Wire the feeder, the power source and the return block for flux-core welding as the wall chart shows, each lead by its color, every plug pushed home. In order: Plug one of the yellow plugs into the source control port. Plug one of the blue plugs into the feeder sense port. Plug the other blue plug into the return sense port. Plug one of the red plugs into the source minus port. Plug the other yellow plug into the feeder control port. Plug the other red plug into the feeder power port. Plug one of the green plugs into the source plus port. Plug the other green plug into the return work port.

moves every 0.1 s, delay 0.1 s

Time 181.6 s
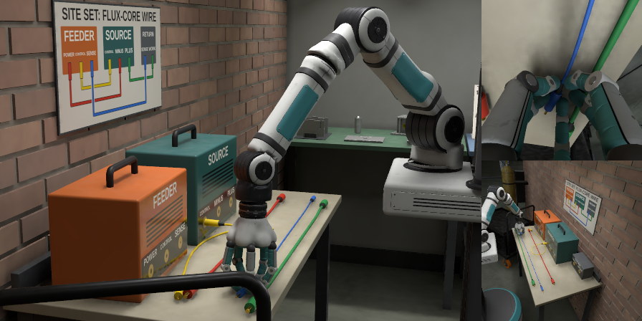C512 R506637593497600492555495417019t500483647i517495646m510513647r490515648l476492647e569502638

Rt500508496i488503494m493491494r507489493l514505494
Rt500509496i488503494m493491494r506489494l514505494
hold
Rm498497498
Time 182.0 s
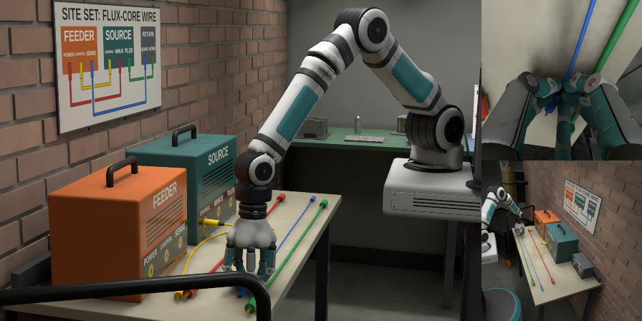C512 R506637593497600492555495417008t500486645i515497645m504505642r494514645l483493645e569503638

R502499501
R502492501
R502483501499502499500
R501472502500510499500t500505497i490501495m499500500l506504496
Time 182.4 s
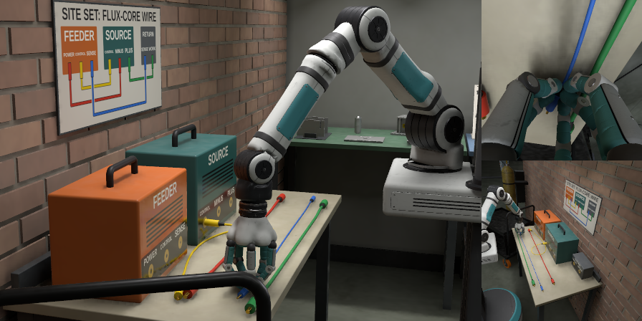C512 R506635593497600491555494417006t500487645i515498645m504504641r495513645l485493644e569502639

R500468506501518499500i489501495m499500500r503489495l507505496
R499476515501523499500
R498488524501525499500
R497495526501526500500t500503499
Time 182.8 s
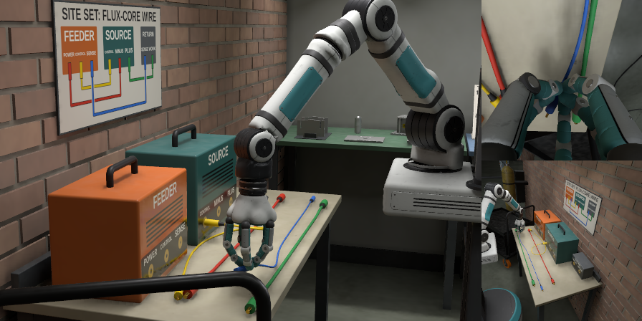C512 R506625598496600493530494405003t500489643i512497645m502503640r495514646l486492644e574496643

R497497526501526500500m501500500r503489494
R498497520501521500500
R500498510
R501498503501502500500
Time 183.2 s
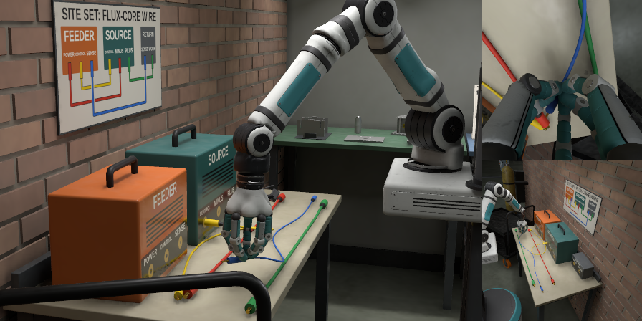C512 R504624607495600496497495400003t500490644i512497645m502503640r495514646l486492644e574494647

hold
R501499500500500500500
hold
hold
hold
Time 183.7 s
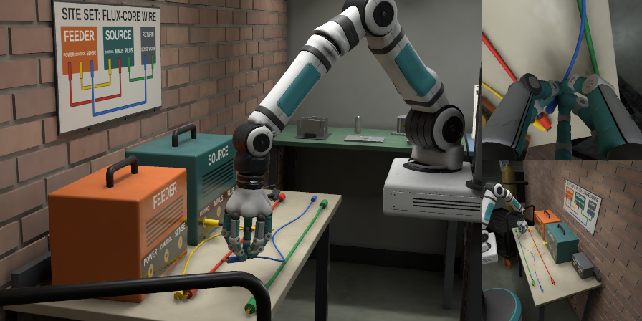C512 R504624607495600496497496400003t500490644i512497645m502503640r495514646l486492644e574494647

R501498508500508500500
R500497515500516500500
R498497521500521500500
R498497524501524500500
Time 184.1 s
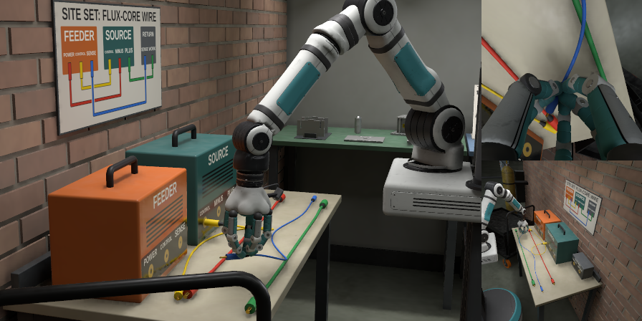C512 R504623611494600497481496402003t500490644i512497645m502503640r495514646l486492644e575493648

R497497527501526501500
R497497528501525501500
R495499531500524501500
R492501531500522501500
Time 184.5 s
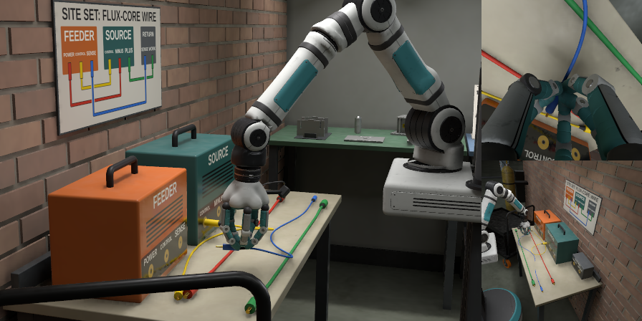C512 R502623621493600500450497413003t500490644i512497645m502503640r495514646l486492644e575491652

R489505521501514501500
R488508509
R492505503
R498501502
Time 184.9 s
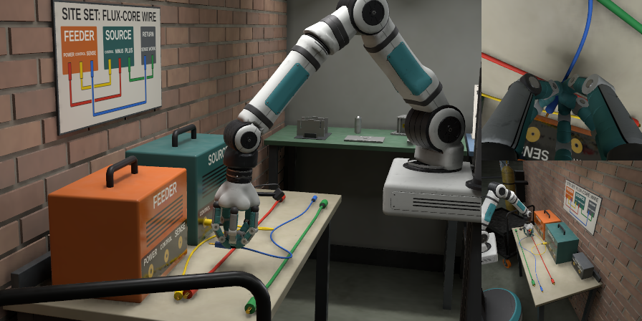C512 R497626630493600502433497426003t500490644i512497645m502503640r495514646l486492644e572493655

hold
hold
hold
R491498503499501499500
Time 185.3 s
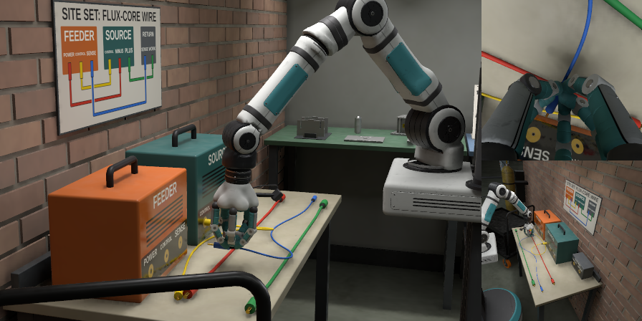C512 R496626631493600502433497426003t500490644i512497645m502503640r495514646l486492644e571493655

R482498505499502497500
R477498507499502496500
R476498507499502497500
R477497507
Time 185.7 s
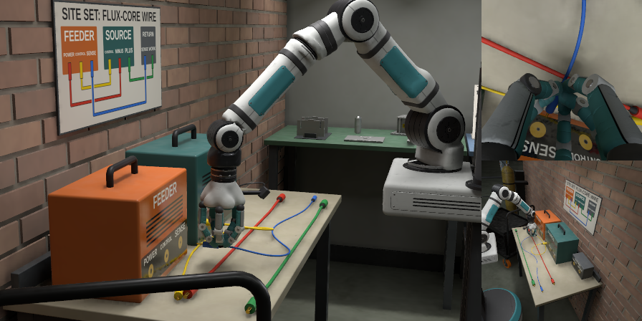C512 R488625633497600501431499428003t500490644i512497645m502503640r495514646l486492644e566497656

R481498506499501500500
R487499504
R493500502
R497500501
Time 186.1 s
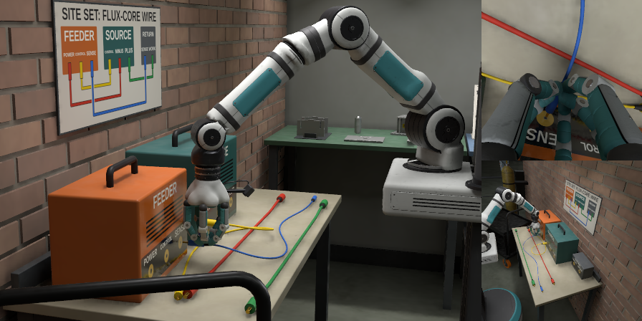C512 R481625635498600500430498429003t500490644i512497645m502503640r495514646l486492644e561502657

R498500501
R499500501
R500500501
R498499501
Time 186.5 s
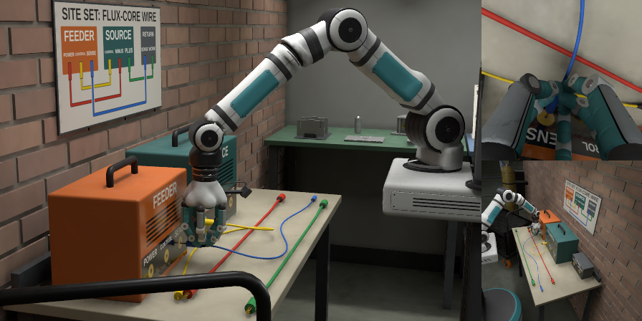C512 R479626635498600500430498429003t500490644i512497645m502503640r495514646l486492644e560503657

R497499501
hold
hold
R500498501t500501500i495501498m502503503r501492497l503504499
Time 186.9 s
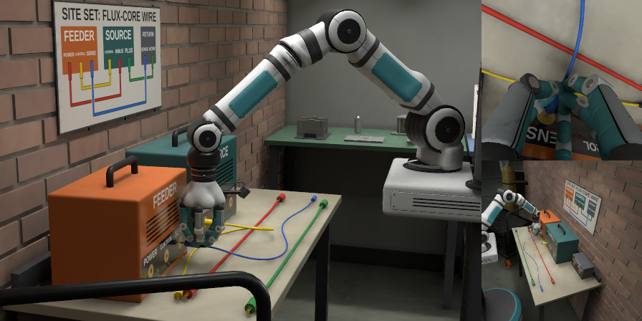C512 R478626635498600500430498429003t500490644i512497645m502503640r495514645l486492644e560503657

Rt500498502i499500500m504506505r498495499l499503501
Rt500498501
Rt500496502i501499501m506508506r497499501l499503502
Rr497498501l501503502
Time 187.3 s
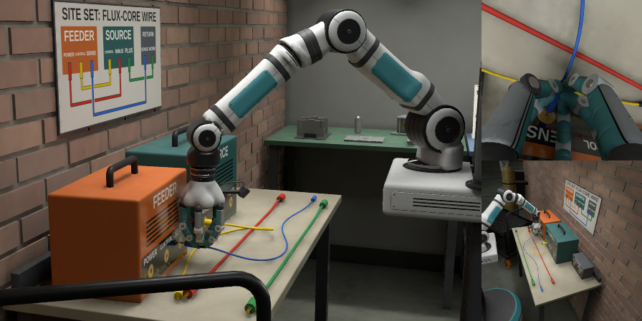C512 R478626635498600500430498429007t500488645i513496646m504506643r493513646l485493645e560503657

Rr499499500l501501501
hold
hold
R503499500t500499500i502500500m501502500r498500500l499500500
Rt500495500i505498500m503504500r496504500l496499500
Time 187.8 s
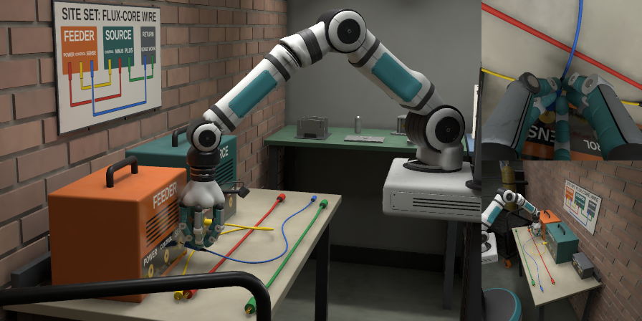C512 R478626635498600500430498429013t500485646i514495646m508511647r492512647l486495647e560503657

R503497500t500492500i508497500m505507500r493508500l492498500
R503495499500501501500t500490500i510497500m507509500r491511500l490497500
R505494498501503503500t500492500r495507500
R507495498501504504500l495498500
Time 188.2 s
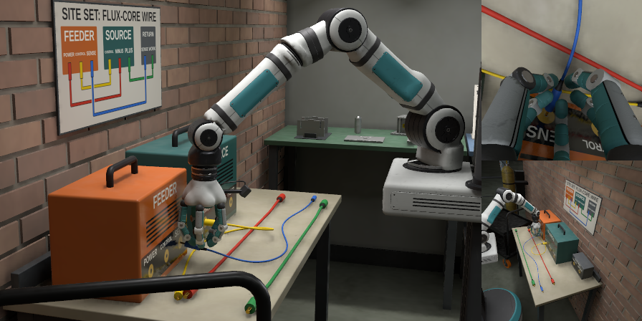C512 R479625635498600500430498429025t500479646i519494646m511516646r487517646l481494647e561502657

R507497498500504503500
R506498498500504503500
hold
R503499500500501501500
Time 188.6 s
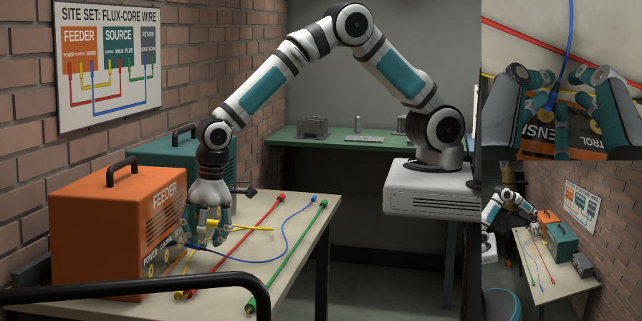C512 R481624633492600501426495433038t500473646i525492646m516522646r484522646l475492647e564499656

hold
hold
R501506500502501505500
R501513500503502511500
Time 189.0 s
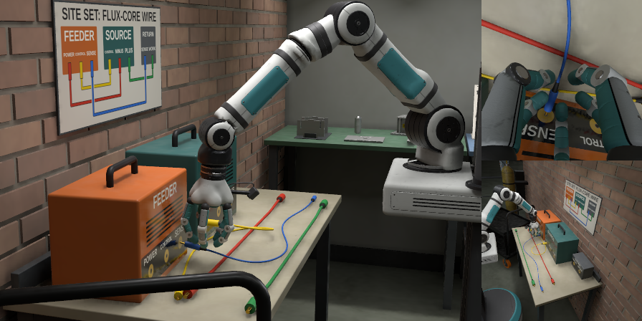C512 R481624633491600501425494434038t500473646i525492646m516522646r484522646l474492647e564499656

R502515499503502512500
R502512499502501511500t500501500i499500500m499499500r501499500l502501500
R502507500501500507500t500505500i496501500m497496500r503497500l505502500
R502502501
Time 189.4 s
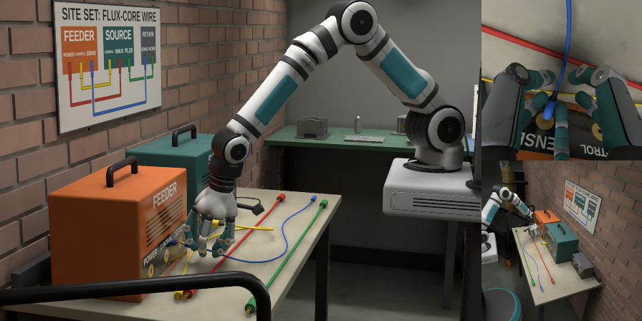C512 R481630633476597506425485436038t500473646i525492646m516522646r484522646l475492647e566498654

R502499502t500505500i496501500m497496500r503496500l505502500
Rt500505500i496501500m497496500r502496500l505502500
R501499502t500505500i496501500m497496500r502496500l505502500
R501499502t500505500i496502500m497496500r503495500l501500499
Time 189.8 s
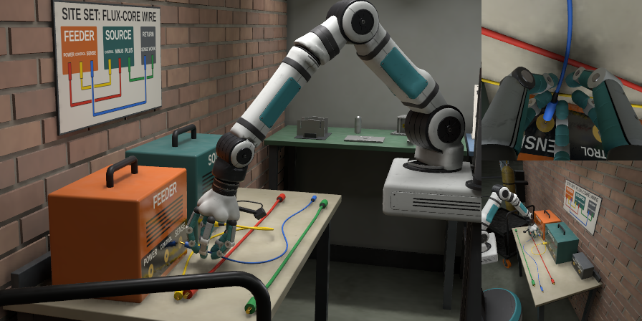C512 R481631633474596506425484435027t500479647i521493646m513517647r487519647l480493647e566498654

R502499502t500505500i495502500m497496500r503495500l500500499
Rt500505500i495502500m497496500r503494499
R501499502t500506500i495501500m497496500r503493499
R501498502t500505500i495501500m497496500r503494499
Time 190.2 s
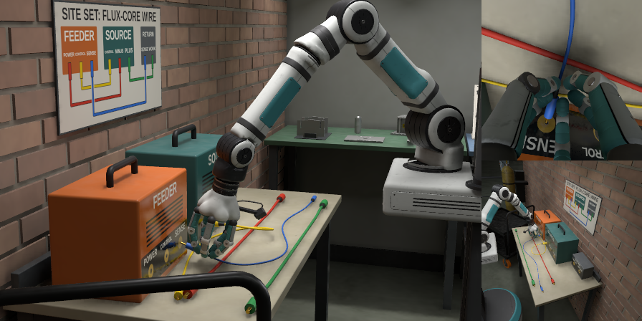C512 R482631634474596506425484435016t500485647i515495647m509513647r490515647l481493647e566498654

R501497502500500497500i495501500r503495500
R501495502499500494500t500504498i495502497m496495497r503496497l506502498
R500495502498499493500t500510494i486504491m491488491r508489492l515505493
R499494502498499492500t500500499i498501499m499499499r501499500l502501500
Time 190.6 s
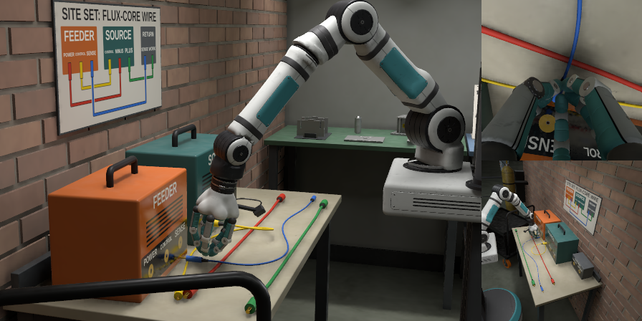C512 R482630634478597505425487435006t500490647i511496647m507509647r493509647l482494646e565498655

R500495502498499491500t500499501m500500501l501501502
R500495501498499492500l501501502
R498497501l504501501
R496497502500499500500t500501499m499498499r502499499l504501499
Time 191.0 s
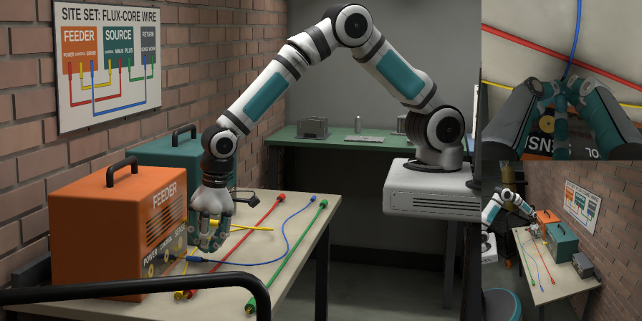C512 R481628635490599502425494434006t500490647i512496647m507509647r493508647l486495647e563500656

R494498502500499502500m499499499r501499499l504502499
R493499503500500503500
R493499503500501503500
R494499502501500502500l503501499
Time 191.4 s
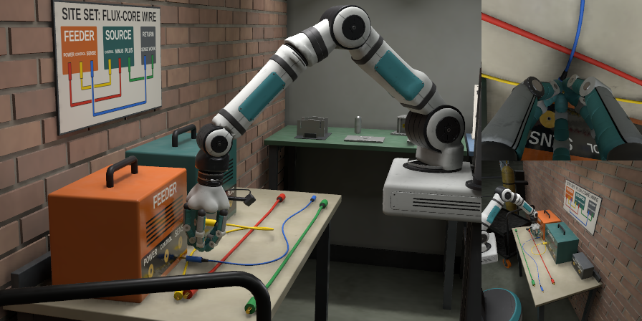C512 R478628635489599502425493434006t500490647i512496647m507510647r493509647l487496647e562501656

R496499501
R500499501500500501500
R501499501
hold
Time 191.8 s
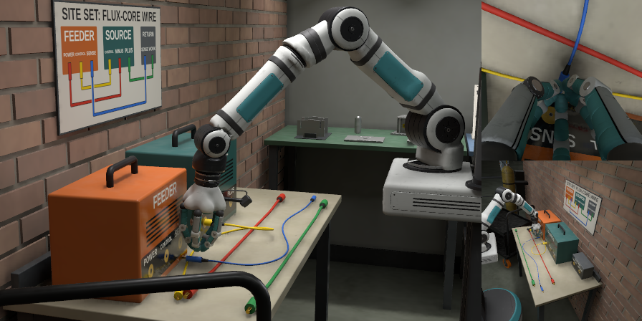C512 R476628636487599503425492434006t500490647i512497647m507510647r493509647l488496648e561502656

R502499500t500498500i500500499m500500499r500501500l501500499
R505499500500501500500t500495500i503499499m503503499r498504500l497499499
R508498499500502500500t500492500i506498499m504506499r496507500l494498499
R509497498499504499500t500489500i509497500m506508500r494509500l491498499
